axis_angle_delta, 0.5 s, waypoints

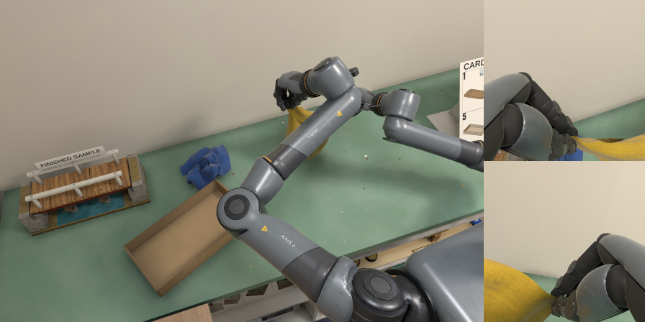R 652 -101 182, 31 38 -87, 93 -31 19, 0, tips 16 39 124, 24 52 125, 6 50 125, -13 48 121. L 641 84 309, 15 5 -99, -95 -26 -16, 0, tips 16 -40 124, 24 -52 125, 6 -48 125, -13 -47 121. Camera -50 464 1027, 60 -19 -77, -38 -92 -7

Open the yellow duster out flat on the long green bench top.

right position: 2.0 -2.4 4.5; rotation: -0.75 0.24 0.61 17.1; thumb: 0.2 1.9 -0.7; index: -0.1 -1.2 -0.5; middle: 0.0 -0.7 -0.4; ring: 0.0 0.0 0.0
left position: 1.2 0.1 -1.7; rotation: -0.26 0.42 -0.87 4.6; thumb: 0.3 -1.8 -0.7; index: -0.1 1.2 -0.5; middle: 0.0 0.5 -0.3; ring: 0.0 0.0 0.0
